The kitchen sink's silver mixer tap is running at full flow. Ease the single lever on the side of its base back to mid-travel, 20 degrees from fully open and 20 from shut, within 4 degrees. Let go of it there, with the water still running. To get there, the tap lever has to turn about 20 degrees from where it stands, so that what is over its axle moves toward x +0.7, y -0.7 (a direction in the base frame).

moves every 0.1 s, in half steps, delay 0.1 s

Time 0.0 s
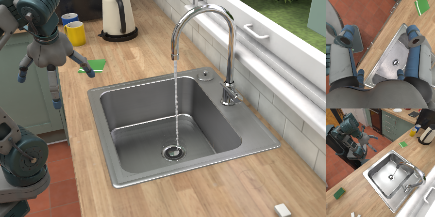C535 R422623469486590541598506518160t500407658i593500658m500593658r407500658e384595414

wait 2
Re512498486
Re520496480
Re520496480
Re518494484
R501498502499502498500t500510500i490500500m500490500r510500500
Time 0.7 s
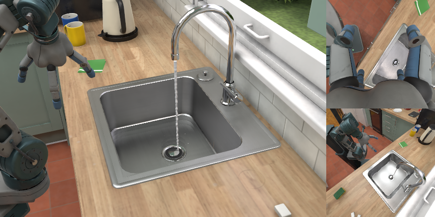C535 R422623469486590541598507518160t500407658i593500658m500593658r407500658e388594410

R508492501499508496500t500512500i488500500m500488500r512500500
R516486505500516493500t500511500i489500500m500489500r511500500e504502489
R530478507499526488500t500511499i490500499m500490499r510500499
R543474507500534487500t500511500i489500500m500489500r511500500
R549472508502538486500t500511500i489500500m500489500r511500500
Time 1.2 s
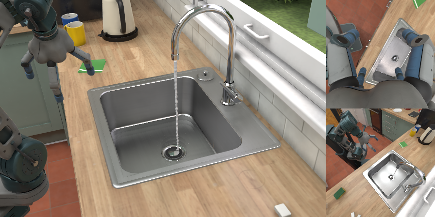C535 R427619470498591541600501504137t500423658i579500658m500579658r421500658e389594407

R553472507505538486500t500512500i489500500m500489500r511500500
R558472507505538486500t500511500i489500500m500489500r511500500
R560474507506538488500t500511500i489500500m500489500r511500500
R562476506507538490500t500512500i489500500m500489500r511500500
R565480503509538488500t500512500i489500500m500489500r511500500
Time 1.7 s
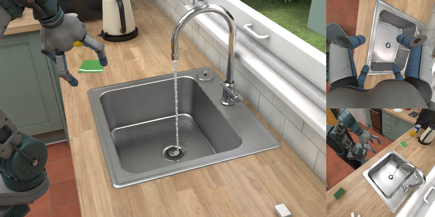C535 R442612472521589541595491470104t500440658i563500658m500563658r437500658e387594411

R571482504509538488500t500512500i489500500m500489500r511500500e504494522
R575484503507538490500t500512500i488500500m500488500r512500500e514492522
R580490500508538491500t500512500i488500500m500488500r512500500e524490519
R585494496510538493500t500513500i487500500m500487500r513500500e538490504
R590500492511538494500t500506500i487500500m500487500r513500500e544490489
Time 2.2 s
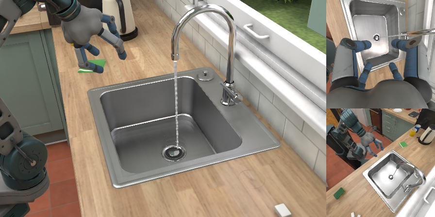C535 R460608472539584537581488442073t500457658i548500658m500548658r452500658e390592416

R593506490512538496500t500506500i488500500m500488500r512500500e542492483
R596514490513536498500i494500500m500494500r506500500e538500484
R597520489514536499500t500504499i496500499m500496499r504500499e537506489
R598530486517536502500t500511497i486500495m500486495r514500495
R598538486520534503500t500501500i498500500m500498500r502500500
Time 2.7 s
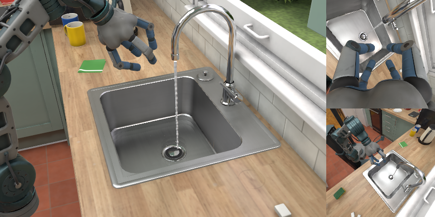C535 R488612469552580528553495416048t500467657i534500658m500534658r466500658e404592415

R596546485522532506500
R592548488525530506500
R586550495526528508500
R581550504529524508500t500499500
R575548516532522509500i501500500m500501500r499500500
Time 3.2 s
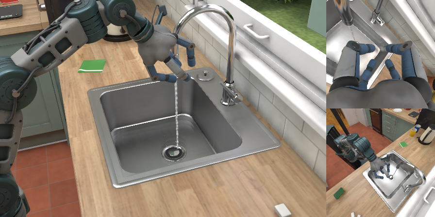C535 R512624468555579529527516405046t500468658i532500658m500532658r468500658e419600416

R566542530532520509500
R553534547532518509500
R540524550526514508500
R526514541518508504500
R513506528511504502500
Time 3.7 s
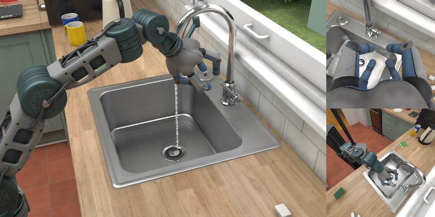C535 R526632477554575539510541409047t500467657i533500658m500533658r467500658e431606420

hold
hold
hold
hold
R508510514t500505500i495500500m500495500r505500500
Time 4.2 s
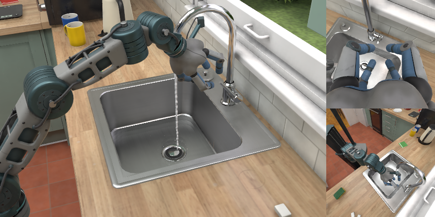C535 R527633480554573541508544410047t500467657i533500658m500533658r467500658e432607420

R519524528i494500500e519518521
R533542543t500505500m500494500r506500500e533532533
R541552547t500505500i495500500m500495500r505500500
R544556542t500507497i489500495m500488495r512500495
R540550533t500503500i497500500m500497500r502500500
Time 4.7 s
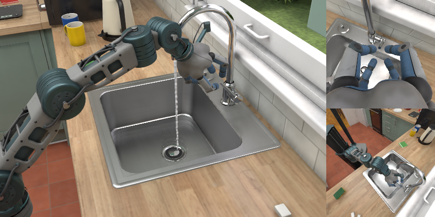C535 R534642489554574541508544410034t500474657i526500658m500526658r474500658e440614429

R530536517t500508496i486500494m500486494r514500494
R519522508t500497502i503500502m500503502r497500502
R508512504502498499500t500498502
Rt500496502
hold
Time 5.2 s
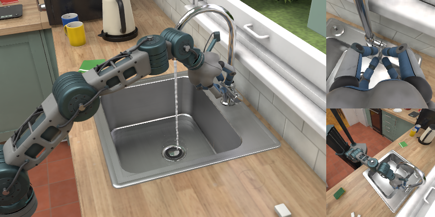C535 R540649492554573542509544411027t500476658i522500657m500522657r478500657e443617431

hold
Rm500501500
Rt500504500i495500500m500495500r504500500
R501502502m500495500
R502504503t500504500r505500500
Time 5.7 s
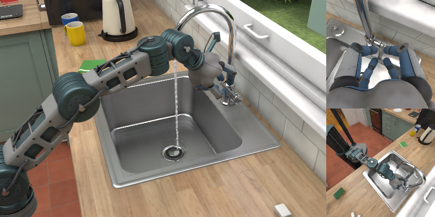C535 R540649492554573542509544411026t500477657i522500657m500522657r477500657e443617431

Rt500504500i495500500m500495500r505500500
Rt500504500i495500500m500495500r505500500
Rt500504500m500495500r505500500
Rt500504500i495500500m500495500r505500500
Rt500504500i495500500m500495500r505500500
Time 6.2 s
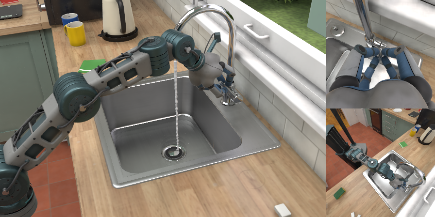C535 R540650493554573542509544411013t500483657i516500657m500515657r484500657e444617431

Rt500505500i498500500m500495500r505500500
Rt500501500i498500499m500498499r502500499
Rt500504498i492500496m500493496r507500496
Rt500507495i486500492m500488492r512500492
Rt500507496i488500494m500489494r511500494
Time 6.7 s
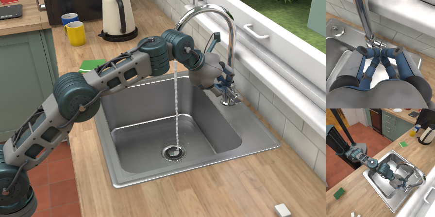C535 R540650493554573542509544411009t500485658i514500658m500513658r487500658e444617431

Rr510500495
Rt500506497m500491495r509500495
hold
hold
R502496499
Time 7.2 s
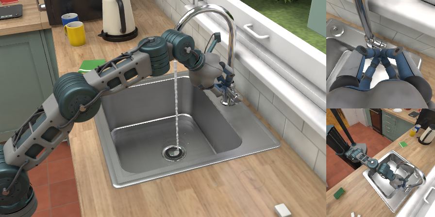C535 R540650493554573542509544411007t500486657i513500657m500512657r488500657e444618431

R506494501
R512490503
R519486506t500507497i488500494m500489494r512500494
R522484506t500508496i487500493m500487493r513500493
R522486506t500509495i485500491m500486492r514500492
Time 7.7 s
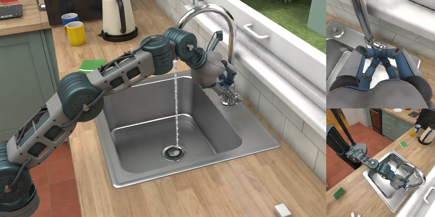C535 R542648493554574542509544411007t500486657i513500657m500512657r487500657e447619434

R522488506
R519490506i485500492
R516492505m500487493
R512494503
hold
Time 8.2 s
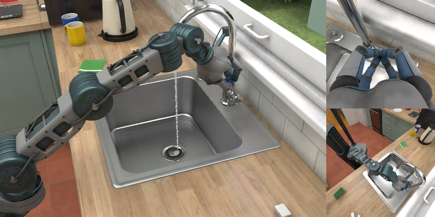C535 R546646495553574541509544411007t500486657i513500658m500512657r488500656e451621438

hold
hold
hold
Ri484500491r513500494
R503496500t500505497i491500495m500493496r507500496
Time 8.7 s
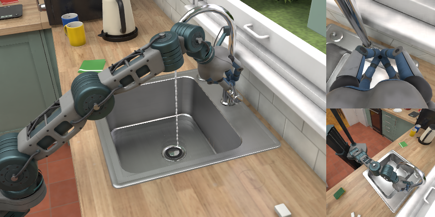C535 R546646495553574541509544411007t500486657i513500658m500512657r488500656e452621439

R500496500t500501500i499500500m500499500r501500500
R496492498t500498500i502500500m500502500r498500500
R492486493t500496500i504500500m500504500r496500500
R485474486t500491500i511500499m500510500r491500500
R473460478t500480499i521500498m500519500r481500500
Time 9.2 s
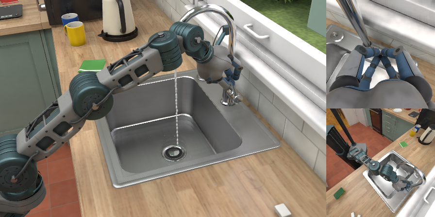C535 R545644494554573542509544411014t500482657i517500658m500515657r485500656e450619437

R463446468t500481499i516500499e474472469
R453438461t500490500i510500500r488500501e469468463
R448438454t500500501e462462456
R444440449t500503501e458460454
R449450453e464466459
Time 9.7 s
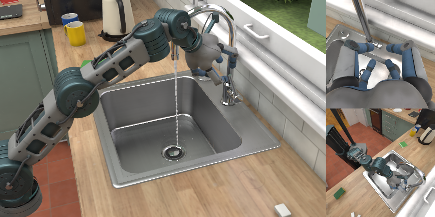C535 R536631486554573542509544411049t500465657i533500657m500532657r468500657e443612429

R465468467498500501500
R480484483i499500500
R490494493
hold
hold
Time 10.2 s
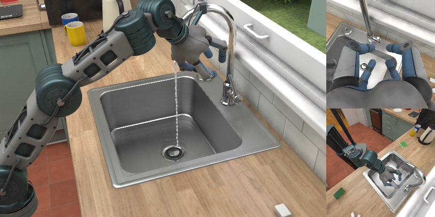C535 R528623478555573541509544411047t500467658i533500657m500533657r467500658e437607422

hold
hold
hold
hold
hold
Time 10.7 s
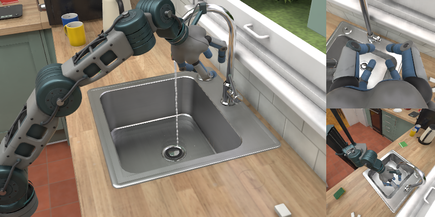C535 R528623478554573541509544410047t500467658i533500657m500533657r467500658e437607422

hold
hold
hold
hold
hold
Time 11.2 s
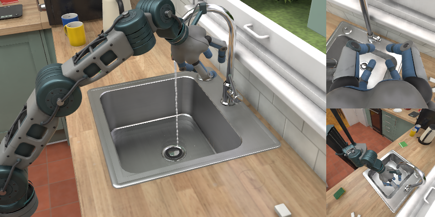C535 R528623478554573541509544410047t500467658i533500657m500533657r467500658e437607423

hold
hold
hold
hold
hold
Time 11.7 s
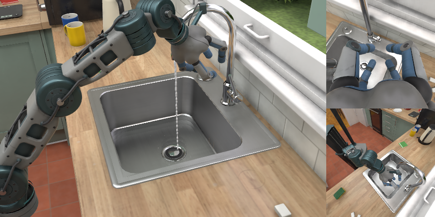C535 R528623478554573541509544410047t500467658i533500657m500533657r467500658e437607422

done
